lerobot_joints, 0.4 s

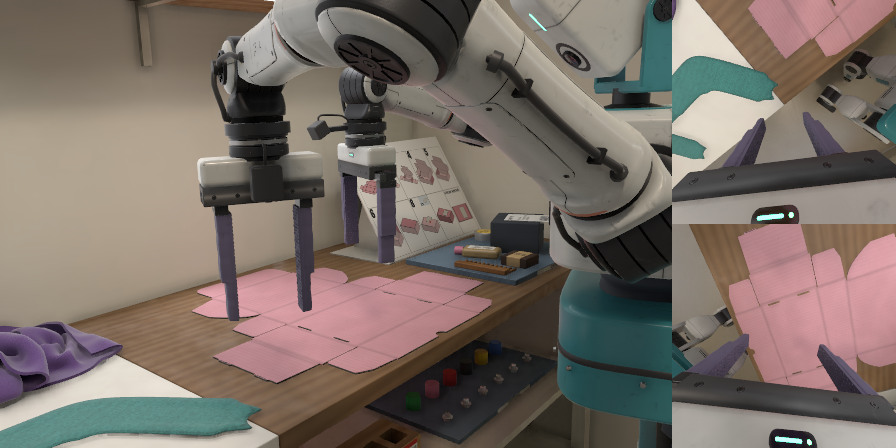R joints 101 21 -81 91 100 -103 23, 454 -69 143, 1 -1 -100, 75 -67 1, 128. L joints -35 131 46 105 122 -85 -5, 419 281 160, 0 1 -100, -73 -69 0, 70. Torso joints 304. Base. Camera 47 827 380, 45 -87 -20, -89 -45 -4
{"right_j1.pos": 101.2, "right_j2.pos": 21.4, "right_j3.pos": -80.6, "right_j4.pos": 90.6, "right_j5.pos": 100.2, "right_j6.pos": -103.4, "right_j7.pos": 22.9, "right_grip.pos": 100, "left_j1.pos": -34.6, "left_j2.pos": 131.5, "left_j3.pos": 45.7, "left_j4.pos": 105.5, "left_j5.pos": 122.5, "left_j6.pos": -84.6, "left_j7.pos": -5.4, "left_grip.pos": 55, "t1.pos": 304.4, "forward.pos": 0.0, "left.pos": 0.0, "turn_left.pos": 0.0}

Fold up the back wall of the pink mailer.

{"right_j1.pos": 101.2, "right_j2.pos": 21.4, "right_j3.pos": -80.6, "right_j4.pos": 90.7, "right_j5.pos": 100.2, "right_j6.pos": -103.5, "right_j7.pos": 23.0, "right_grip.pos": 100, "left_j1.pos": -34.4, "left_j2.pos": 131.2, "left_j3.pos": 45.7, "left_j4.pos": 105.8, "left_j5.pos": 122.4, "left_j6.pos": -84.5, "left_j7.pos": -5.3, "left_grip.pos": 55, "t1.pos": 304.4, "forward.pos": 22.0, "left.pos": -2.6, "turn_left.pos": -10.9}
